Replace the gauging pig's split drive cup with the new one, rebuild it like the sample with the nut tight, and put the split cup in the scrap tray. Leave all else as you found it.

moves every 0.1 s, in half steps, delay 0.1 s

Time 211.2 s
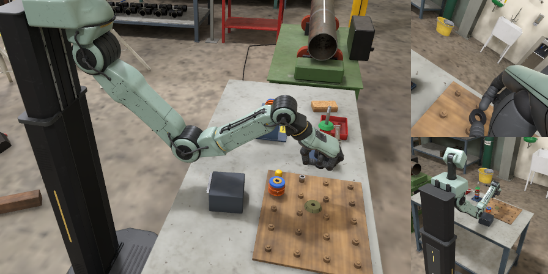C534 R590693491508599512598494482012t523534629i524577631m508553578r486550570e484683505

R523432570500488500500
R522432569500488500500
R522434569500490500500
R522442573502492499500
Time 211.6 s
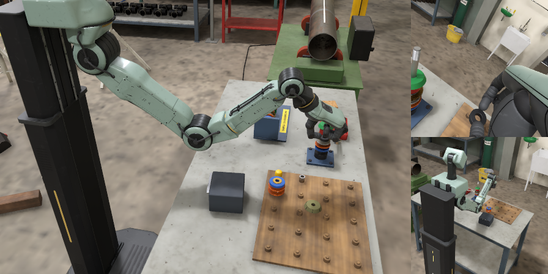C534 R595678507508599512599494490012t523534629i524577631m508553578r486550570e493675510

R523454577502492499500
R525466578
R527478577500496500500
R527488577
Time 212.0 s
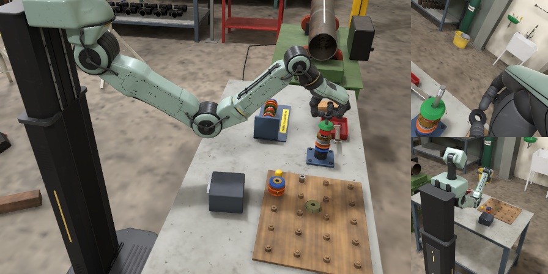C534 R600669524507599513600494494012t523534629i524577631m508553578r486550570e500667518

R527496575
R521502565
R515502550
R507500527
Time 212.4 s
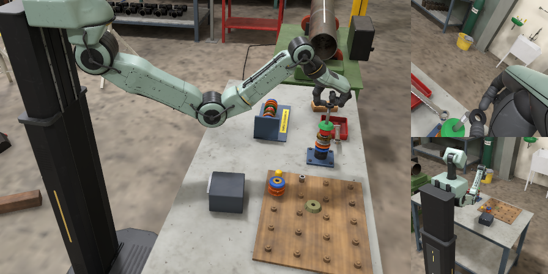C534 R605668539506599513600494495012t523534629i524577631m508553578r486550570e503663527

R503500508
hold
hold
hold
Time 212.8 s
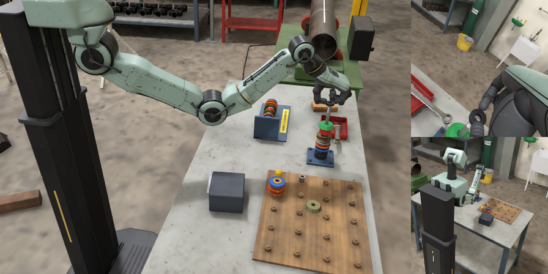C534 R606668541507599513600494495012t523534629i524577631m508553578r486550570e503662528

hold
R502506499
R504510499
R501510497
R499508498
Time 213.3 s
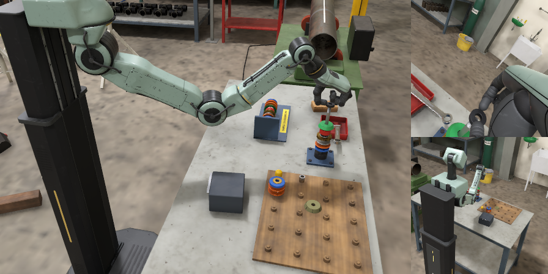C534 R607670541507599513600494495012t523534629i524577631m508553578r486550570e503663528

R501504502t499502499r500501499
hold
R501500502
R499502503
